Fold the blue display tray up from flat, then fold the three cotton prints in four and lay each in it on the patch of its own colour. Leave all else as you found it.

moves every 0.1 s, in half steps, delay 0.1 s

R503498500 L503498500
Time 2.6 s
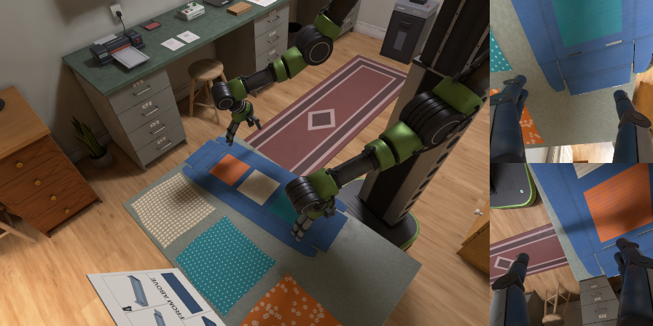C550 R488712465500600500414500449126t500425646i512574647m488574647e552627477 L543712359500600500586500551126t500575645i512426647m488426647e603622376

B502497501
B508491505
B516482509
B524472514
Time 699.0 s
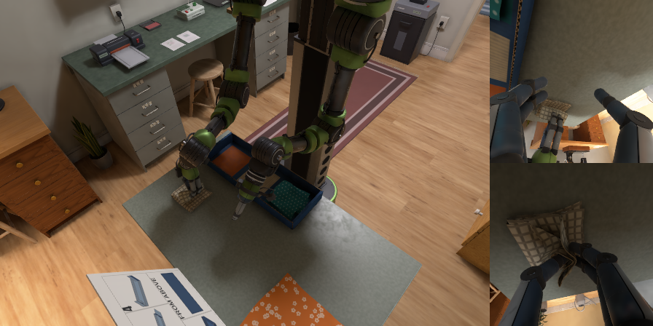C550 R439726403495598483567491427000t500492647i512504648m488505648e479675485 L483713379465593504467492406070t500544645i512457647m488457647e565695452

R507510499506500508500
R503504503 L500500506
hold
hold
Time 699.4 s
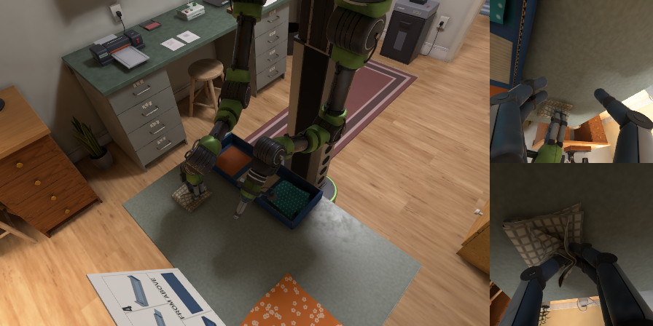C550 R440728403490599487568497426000t500492647i512504648m488505648e480674484 L484713380465593504467491406070t500544645i512457647m488457647e565695452

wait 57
Rt500519490i500484492m500486493
Rt500528483i500477487m500479488
Rt500532479i500473484m500475485
hold
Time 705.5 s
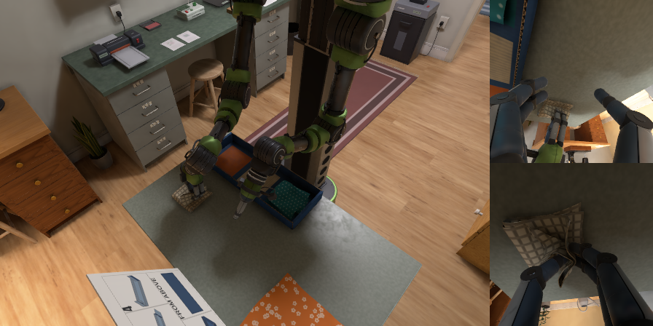C550 R440728403490599487568497426000t500493646i512504648m488504647e480674484 L484713380465593504467491406070t500544645i512457647m488457647e565695452

hold
hold
hold
R500500506
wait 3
Rt500530482i500492494m500494495
Ri500509499m500509499
Ri500513502m500515503
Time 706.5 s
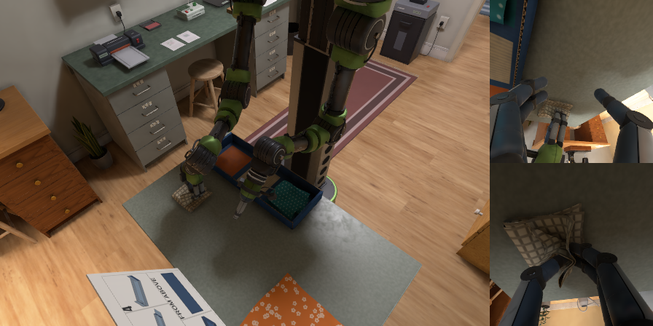C550 R440728403490599487568497426000t500496646i512506648m488507647e480674484 L484713380465593504467491406070t500544645i512457647m488457647e565695452

Ri500519504m500521505
Ri500520502m500521503
Ri500517501m500518501
Ri500516499m500516499
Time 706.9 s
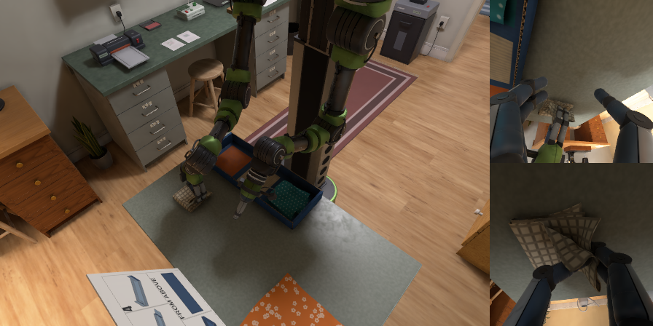C550 R440728403490599487568497426000t500522629i512530651m488532652e480674484 L484713380465593504467491406070t500544645i512457647m488457647e565695452

Ri500516498m500515498
Ri500516497m500515497
Ri500516497m500515497
Ri500514497m500513497
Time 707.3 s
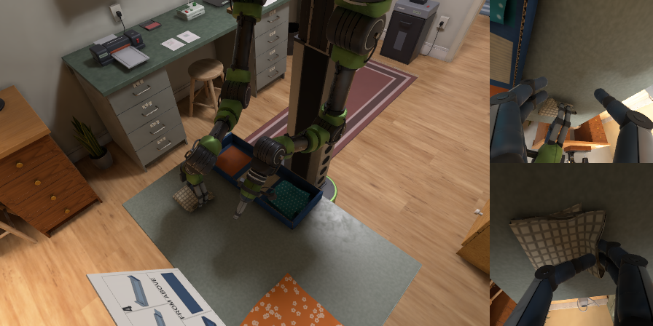C550 R440728403490599487568497426010t500523628i512549649m488550649e480674484 L484713380465593504467491406070t500544645i512457647m488457647e565695452

hold
hold
hold
hold
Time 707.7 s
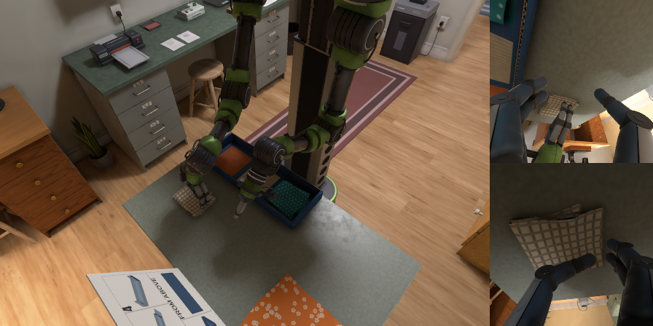C550 R440728403490599487568497426020t500523628i512561647m488561647e480674484 L484713380465593504467491406070t500544645i512457647m488457647e565695452

hold
R503502497505496496500
R505504493512494492500
R505504488517492489500
R507504489518492487500
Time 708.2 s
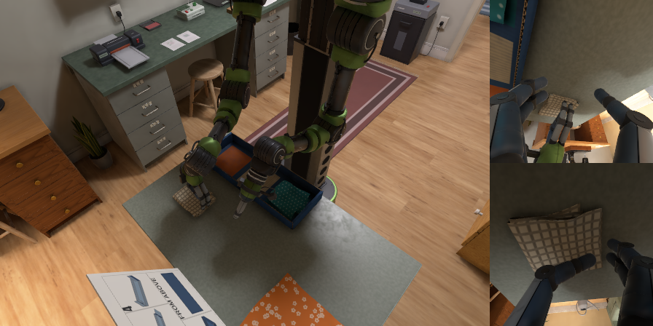C550 R440728401494599491569498428020t500523628i512561647m488561647e479671480 L484713380465593504467491406070t500544645i512457647m488457647e565695452

R505506490517492489500
R506510495513492491500
R504516499
R504522505505498496500
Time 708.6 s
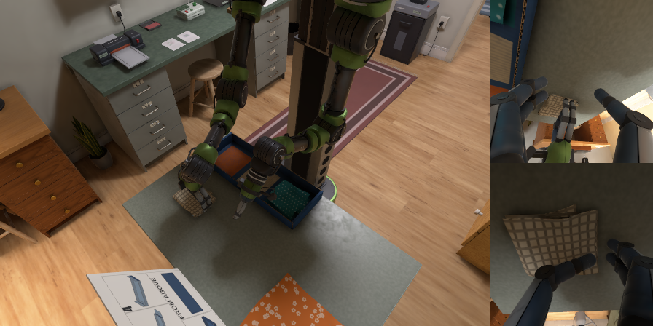C550 R441730400499600499572500431020t500523628i512561647m488561647e477665474 L484713380465593504467491406070t500544645i512457647m488457647e565695452

R502518506
hold
hold
hold
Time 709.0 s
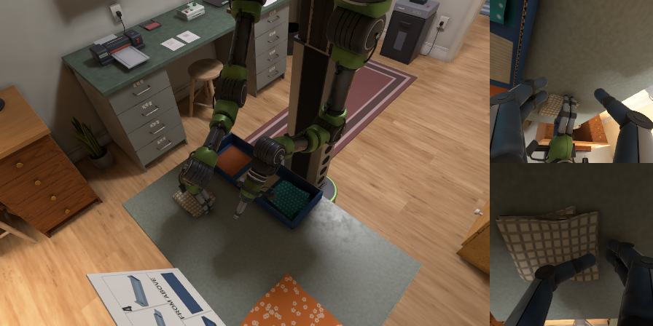C550 R441732399500600500572500431020t500523628i512561647m488561647e476663473 L484713380465593504467491406070t500544645i512457647m488457647e565695452

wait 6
R500500506
hold
R500502506
hold
R501502507
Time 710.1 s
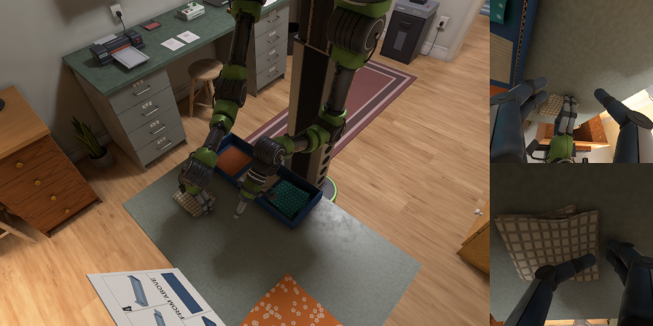C550 R441732399500600500572500431020t500523628i512561647m488561647e476663473 L484713380465593504467491406070t500544645i512457647m488457647e565695452

R501502507
hold
R502502509
hold
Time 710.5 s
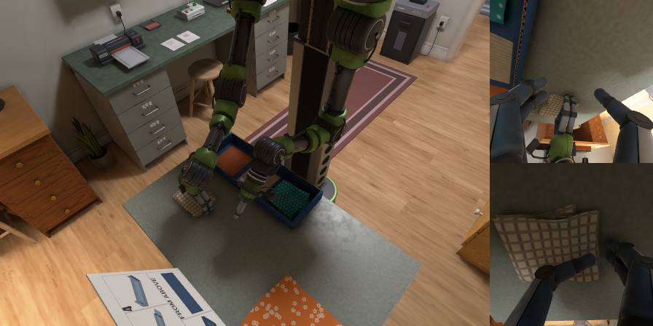C550 R441733399500600500572500431020t500523628i512561647m488561647e476663473 L484713380465593504467491406070t500544645i512457647m488457647e565695452

hold
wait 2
R499500508
R496500511
R493500514
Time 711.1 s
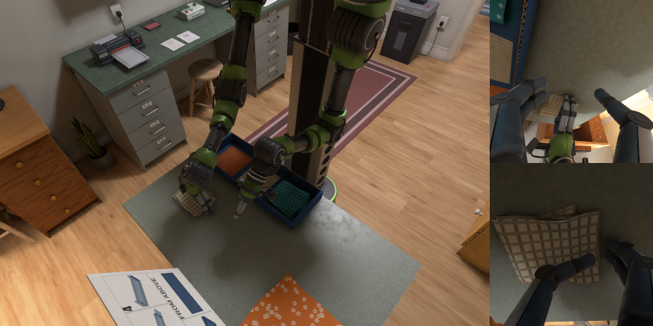C550 R441733400500600500572500431020t500523628i512561647m488561647e476663473 L484713380465593504467491406070t500544645i512457647m488457647e565695452

R490502516
R487502516
R487502516
R489502518
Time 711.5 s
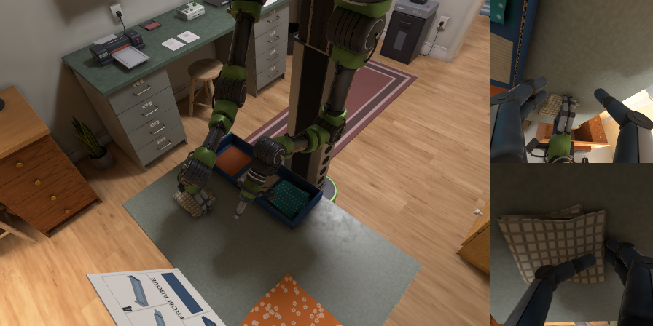C550 R439733401500600500572500431020t500523628i512561647m488561647e476664474 L484713380465593504467491406070t500544645i512457647m488457647e565695452

R489502518
R489504518
R489504518m500498500
R490502516i500499500m500497500
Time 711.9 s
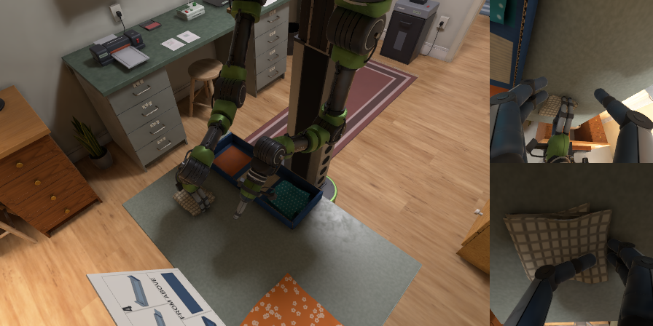C550 R437734403500600500572500431022t500523628i512562646m488562646e475666476 L484713380465593504467491406070t500544645i512457647m488457647e565695452

R490502516i500497500m500495500
R492500515i500496500m500495500
Ri500495500m500495500
Rm500497501
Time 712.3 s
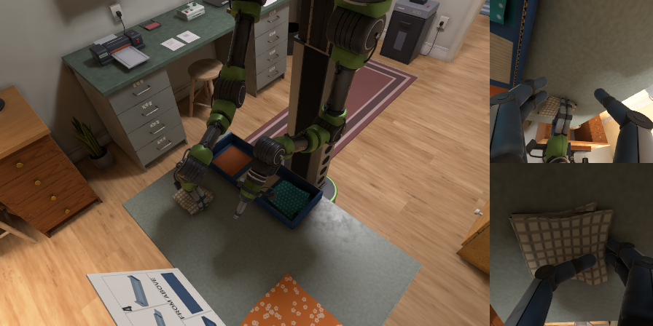C550 R436734404500600500572500431019t500523628i512559646m488558646e475667477 L484713380465593504467492406070t500544645i512457647m488457647e565695452

hold
R500502506
Ri500503500m500505500
Rm500507500
R501498504500500500500m500509500
R503492503m500508499
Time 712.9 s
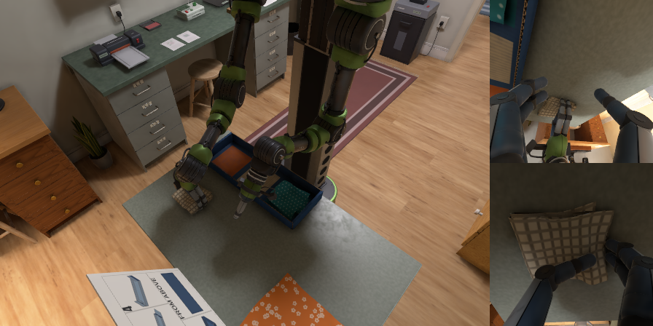C550 R436734404500600500572500431021t500523628i512560646m488562647e474667477 L484713380465593504467491406070t500544645i512457647m488457647e565695452

R506484500m500503499
R504478502m500496500
R503482503m500494500
hold
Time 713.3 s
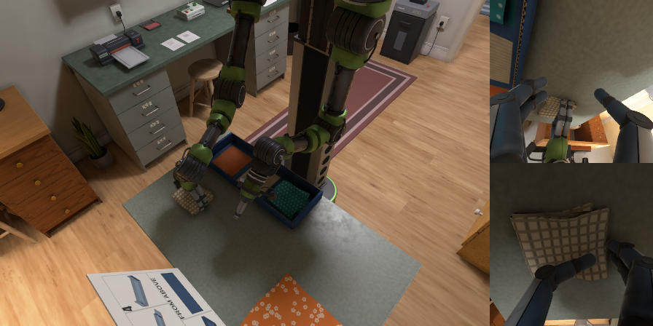C550 R436731404500600500572500431022t500523628i512560646m488565646e475667477 L484713380465593504467491406070t500544645i512457647m488457647e565695452

Rm500497500
hold
R496496511497500500500t500480511i500471500m500469500 L497500505499502498500t500498501i500501500m500501500
R484488524490502495500t500447517m500470500 L487504506499506496500t500493500i500504500m500505500
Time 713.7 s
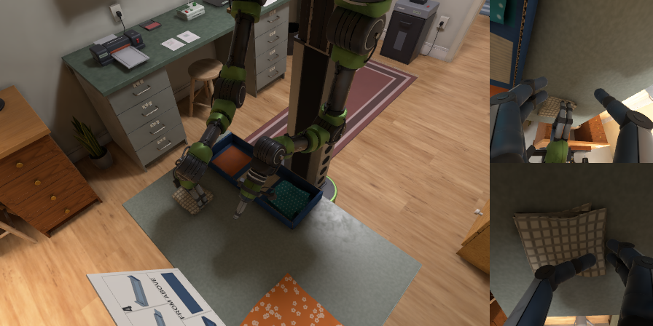C550 R436730404500600500572500431018t500520631i512555647m488555647e475667477 L484713380465593504467491406070t500544645i512457647m488457647e565695452

R470480542482504491500t500451515 L478506508496510493500t500498500i500501500m500501500
R460472552477506488500 L469510510495514488500i500501500m500501500
R455470559476506487500t500485501m500497500 L467512510494516487500
R455468559476506487500t500493500 L467512510496516485500
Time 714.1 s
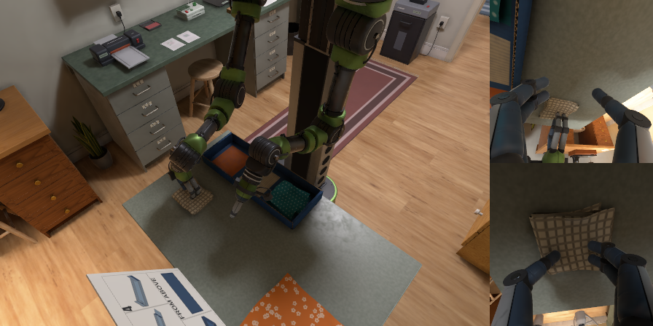C550 R431727410505599489570489430043t500472646i512532646m488532646e473675487 L480714381470595504460491409065t500541645i512459647m488459647e562694450

R455468559477506488500 L467512507497516487500t500501500
R455468559477506488500 L467512507497516487500
R455468559477506488500 L465512509495518488500
R454468560476506487500 L467512510495518488500
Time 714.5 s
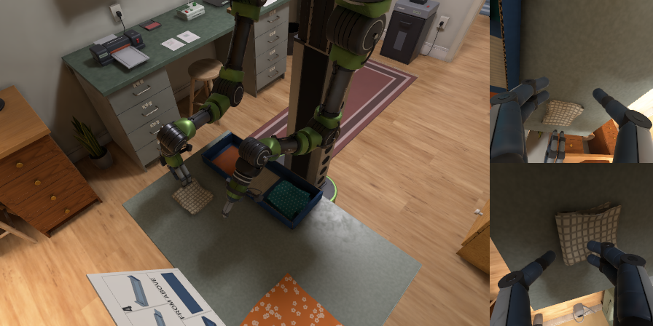C550 R424721419511596476567475430046t500468645i512531646m488531646e471680497 L475716381477597504451493413066t500542645i512459647m488459647e557694447

R454468560476506487500 L465512511494518487500
R454470560476506487500 L467512510494516487500
R455476559476506487500 L467512510496516485500
R454490557477504483500 L467512507497516487500
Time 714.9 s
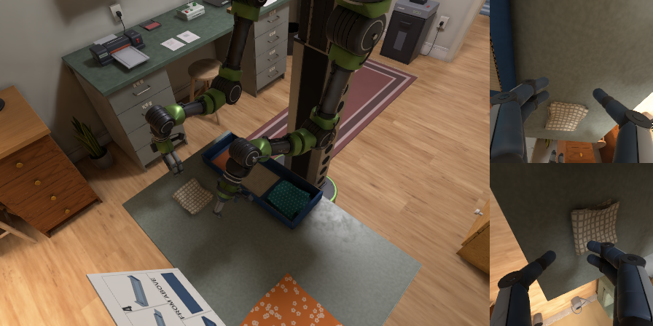C550 R417716428517591463562461432047t500468645i512531646m488531647e468683505 L470718382485599503443494418066t500542645i512459647m488459647e553693445

R451508557479502478500 L467512507497516487500
R450520558479500476500 L465512509495516488500
R450526558479498476500 L467512510495516488500
R450526558479498476500 L467512510495518488500
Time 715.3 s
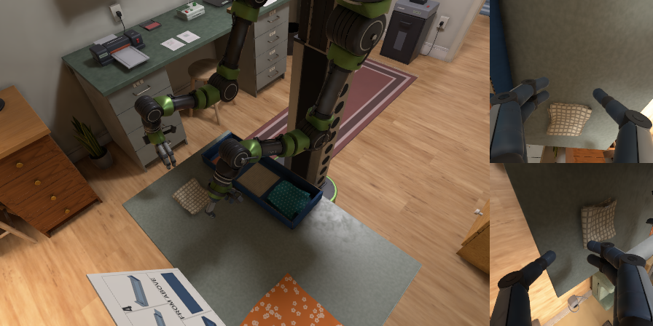C550 R410718436528583452556446437047t500468645i512531646m488531647e464684511 L465720383492600502436496424066t500542645i512459647m488459647e548692443

R450528558479498476500 L467514510495518488500
R450528558479498476500 L465516511495516488500
R450528558482498476500 L465520514497516490500
R450528558482498476500 L463528518498514494500
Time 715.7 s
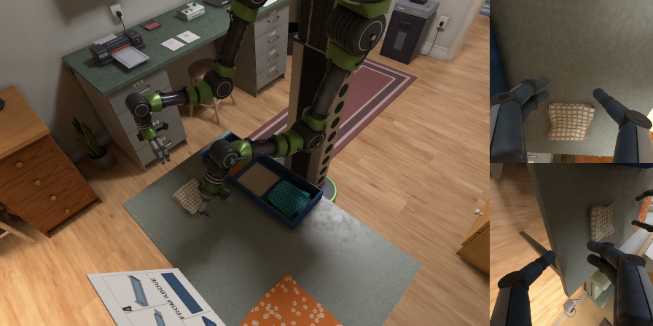C550 R402721445539573444548432445047t500468645i512531646m488531647e458683516 L460722385498600500428499430066t500542645i512459647m488459647e543690441

R450528558482498476500 L461534522497514497500
R450528558479498476500 L460540524500514500500
R453526553482498479500 L463536524500512500500
R467520538487500485500 L475526516
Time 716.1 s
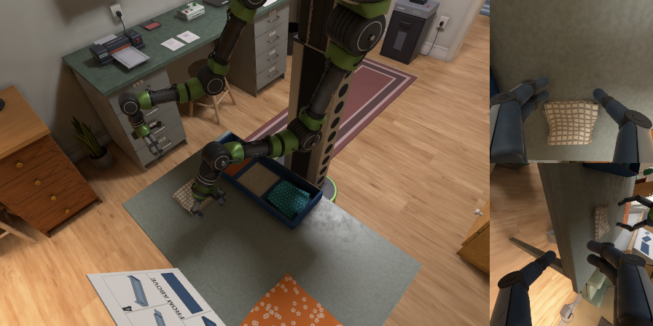C550 R395725454549561437539421453047t500468645i512531646m488531647e450680519 L454728388500600500423500436066t500542645i512459647m488459647e540689441

L486514512500504500500
hold
hold
L500502503
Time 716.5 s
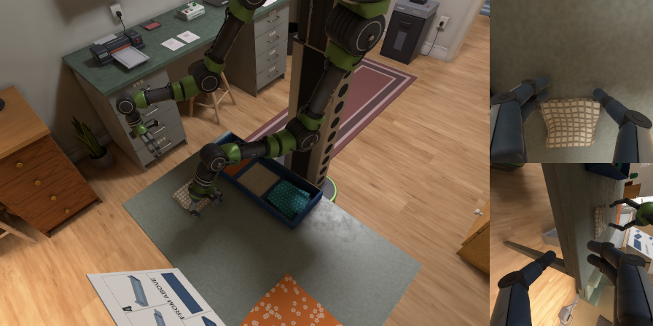C550 R393726456551557436536418456047t500468645i512531646m488531647e448678520 L452729389500600500422500437066t500542645i512459647m488459647e539689441

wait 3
R497504503
hold
hold
R498504501
hold
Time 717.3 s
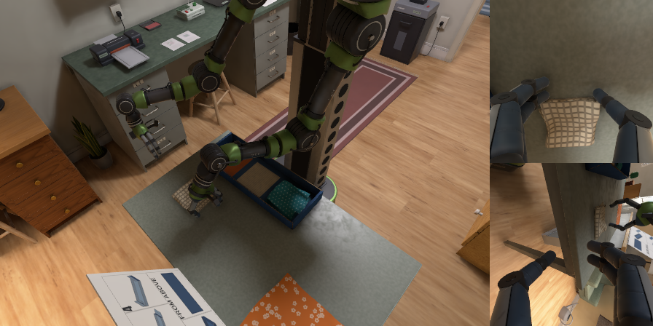C550 R393727456551557436536418455047t500468645i512531646m488531647e448678520 L452729389500600500422500437066t500542645i512459647m488459647e539689441

hold
R498502501 L498508504
L497514505
L495518507
L495520507
hold
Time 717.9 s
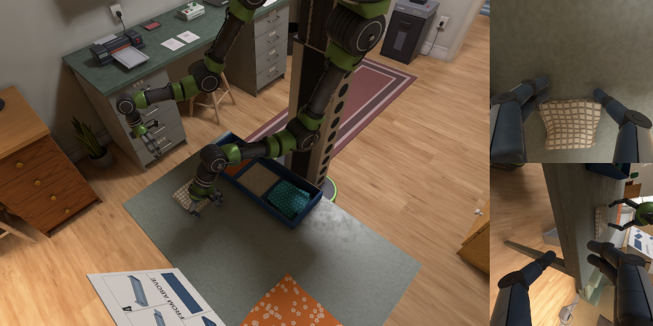C550 R393727456551557436536418455047t500468645i512531646m488531647e448678520 L451731389500600500422500437066t500542645i512459647m488459647e539689441

hold
hold
hold
L500502503
hold
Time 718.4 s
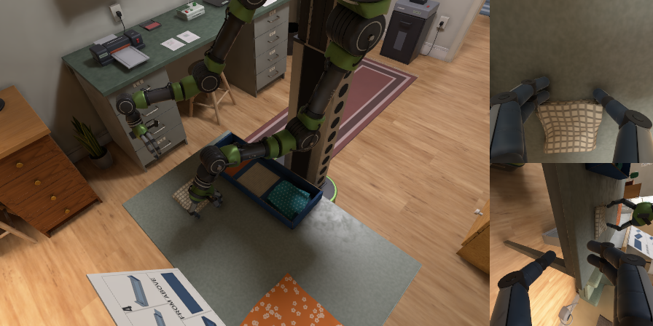C550 R393727456551557436536418455047t500468645i512531646m488531647e448678520 L451733389500600500422500437066t500542645i512459647m488459647e539689442

hold
L500502503
hold
hold
L500502503
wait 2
L497502505
L494502508
L491502511
L490502513
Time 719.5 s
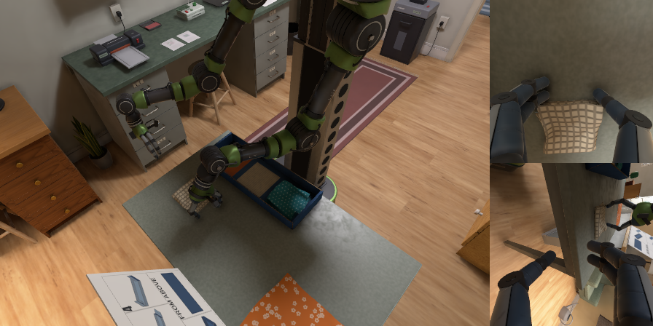C550 R393727456551557436536418455047t500468645i512531646m488531647e448678520 L451733390500600500422500437066t500542645i512459647m488459647e539689442

L489502515
L489502515
L487502516
L488502513
